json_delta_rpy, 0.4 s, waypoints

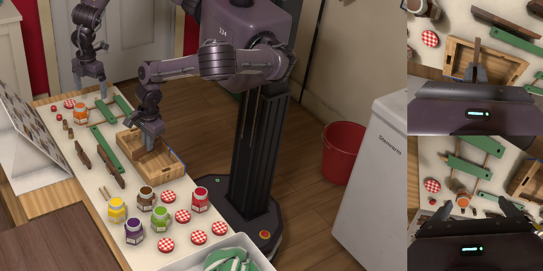R 476 -271 149, 0 14 -99, -42 90 13, 110. L 419 60 121, 1 0 -100, 23 -97 1, 9. Base. Camera 1029 1237 1280, -44 -63 -64, -85 53 7

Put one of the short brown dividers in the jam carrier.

{"right": {"position": {"x": 0.1, "y": 0.1, "z": 0.4}, "rotation": {"roll": -0.1, "pitch": 0.0, "yaw": 0.0}}, "left": {"position": {"x": -29.7, "y": -6.3, "z": -16.5}, "rotation": {"roll": 0.2, "pitch": 0.1, "yaw": -12.8}, "grip": 0.00}, "base": {"forward": 0.1, "left": 0.0, "turn_left": 0.0}}
